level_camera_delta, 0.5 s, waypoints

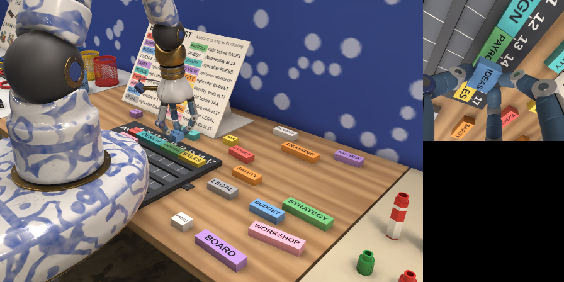R -81 431 943, 6 100 8, 65 -10 76, 25, tips 0 -34 147, 12 8 146, -12 8 146. Base. Camera 514, 0 44 90, 100 -1 0

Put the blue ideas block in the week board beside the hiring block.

R406515535500505501485t500509497i500496499m500495499
